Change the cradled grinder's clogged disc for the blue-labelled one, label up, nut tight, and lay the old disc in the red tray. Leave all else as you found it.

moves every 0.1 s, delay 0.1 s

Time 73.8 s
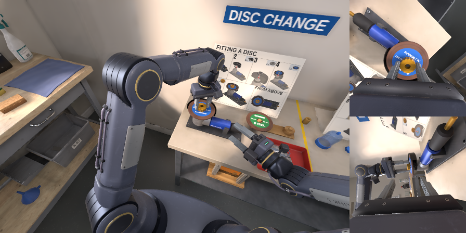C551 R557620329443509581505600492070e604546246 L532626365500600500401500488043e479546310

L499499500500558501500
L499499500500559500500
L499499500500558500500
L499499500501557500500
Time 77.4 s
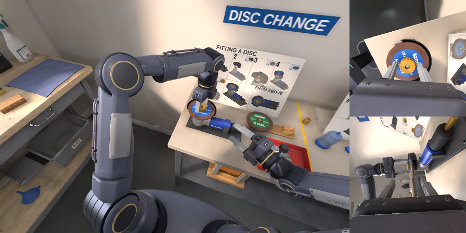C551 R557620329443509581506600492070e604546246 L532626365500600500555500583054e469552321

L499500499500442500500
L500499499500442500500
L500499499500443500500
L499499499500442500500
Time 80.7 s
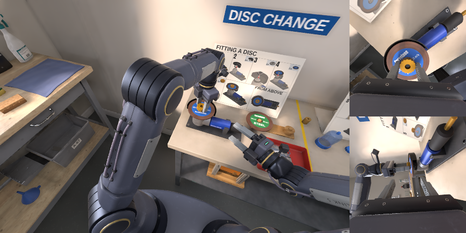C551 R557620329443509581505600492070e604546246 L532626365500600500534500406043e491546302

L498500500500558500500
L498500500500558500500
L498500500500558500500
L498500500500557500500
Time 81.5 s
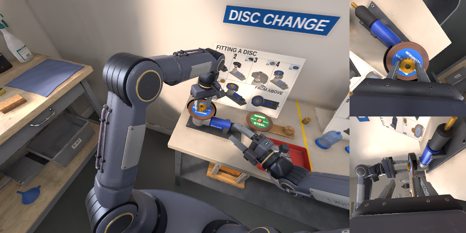C551 R557620329443509581505600492070e604546247 L532626365500600500403500476043e480546310

L499500501500557500500
L499500501500558500500
L499500501500558500500
L499500501500558500500
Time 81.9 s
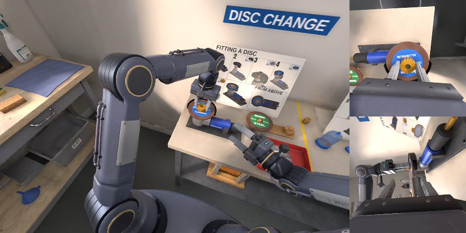C551 R557620330443509581506600492070e604546246 L532626365500600500417500556043e476547314

L499500501500557500500
L499500501500558500500
L499500500500558500500
L499500500500558500500
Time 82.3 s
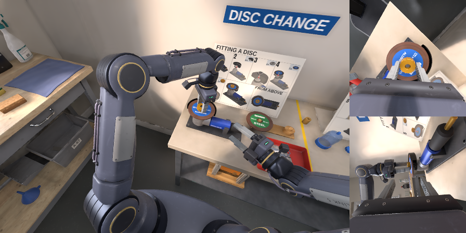C551 R557620329443509581505600492070e604546246 L532626365500600500486500599043e472549318

L499500500500557500500
L499500500500557500500
L499500500500557500500
L499500500500558500500
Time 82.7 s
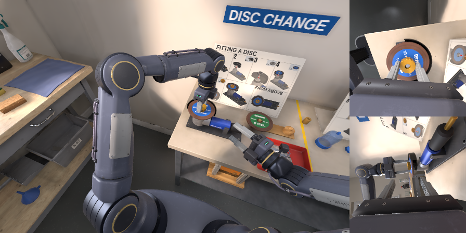C551 R557620329443509581505600492070e604546246 L532627365500600500563500577043e469552321

L499500500500556500500
L499500500500551500500
L499500500500542500500
L499500499500531500500
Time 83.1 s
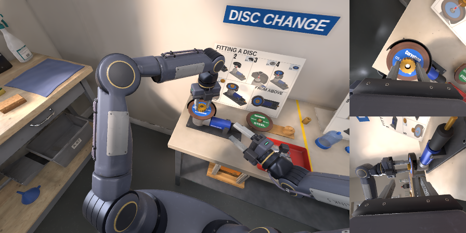C551 R557620329443509581506600492070e604546246 L532627365500600500599500512043e466555324

L499500499500523500500
L499500499500520500500
L499499499500520500500
L499500499500520500500
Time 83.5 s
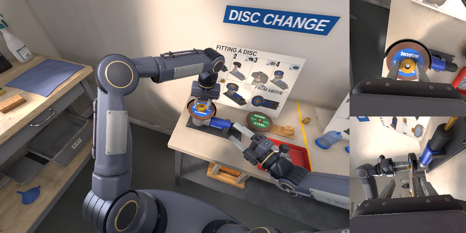C551 R557620329443509581505600492070e604546246 L532627365500600500598500478043e465556326

L499500500500520500500
L498500499500520500500
L498499499500520500500
L498499499500513500500
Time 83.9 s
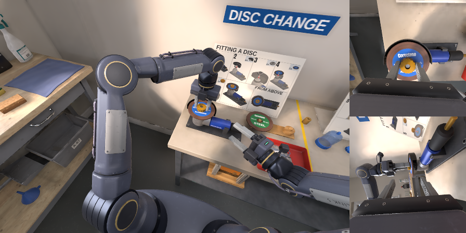C551 R557620329443509581505600492070e604546246 L532627365500600500590500455043e464557327

hold
hold
L498499499500502501522
hold
hold
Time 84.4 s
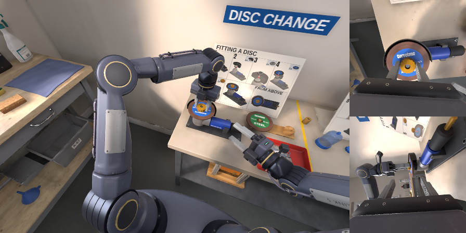C551 R557620329443509581505600492070e604546246 L532627365500600500585500447043e463558328

hold
hold
hold
hold
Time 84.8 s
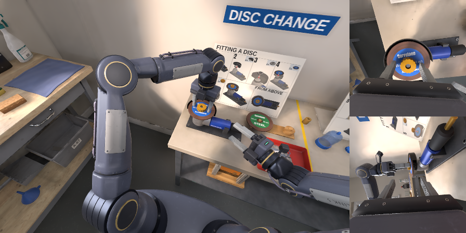C551 R557620329443509581506600492070e604546246 L531627365500600500584500446064e464558328

L500495499
L499490499
L498481499
L494474497500499499525
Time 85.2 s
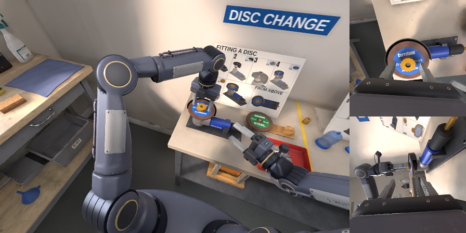C551 R557620329443509581506600492070e604546246 L531624365499600500584501445065e464557327

L481470492500494500500
L468471488500489500500
L461474485500486500500
L460478485500486500500
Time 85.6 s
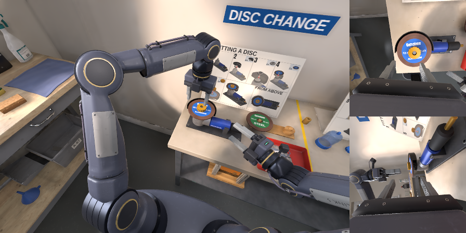C551 R557620329443509581505600492070e604546246 L524613363500600500588500452065e457552321

L464482486500488500500
L471486488500490500500
L480490492499493500500
L487493495499496500500
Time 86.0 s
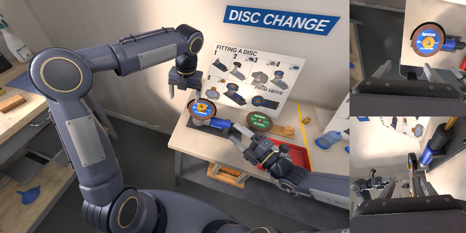C551 R557620329443509581506600492070e604546246 L509605357500600501595500470090e446545311

L493497497
L498498498500499501500
hold
hold
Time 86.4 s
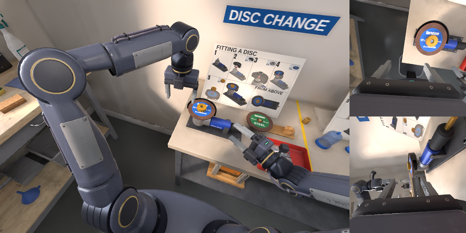C551 R557620329443509581506600492070e604546246 L507604356500600500596500473090e444543309

L499500499
hold
hold
hold
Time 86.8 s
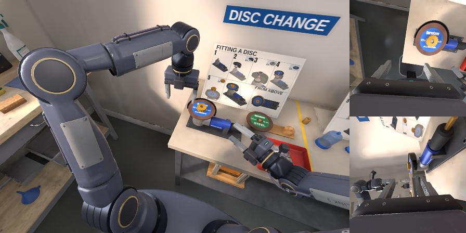C551 R557620329443509581506600492070e604546246 L507604356500600500596500473090e444544309

hold
hold
hold
hold
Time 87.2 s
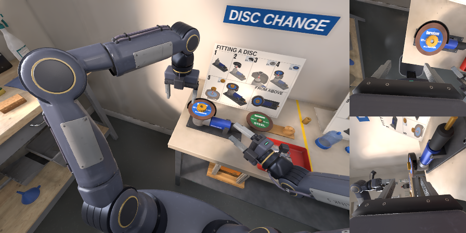C551 R557620329443509581506600492070e604546246 L507604356500600500596500473090e444544309

done
